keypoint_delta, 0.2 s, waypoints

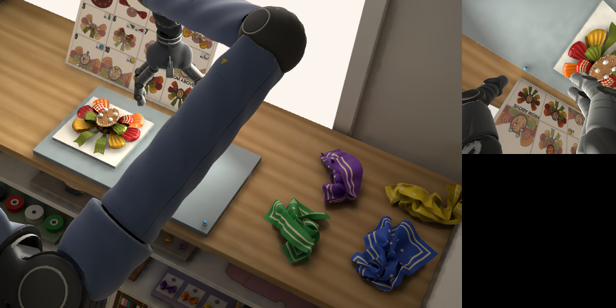R -50 1298 1401, 3 100 0, -100 3 -1, 120, tips 0 -72 177, 15 70 178, -15 71 178. Camera 1416, 6 73 68, 100 -8 0

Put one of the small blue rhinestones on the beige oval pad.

R527504490494501479505500519t500500500i500500500m500499500
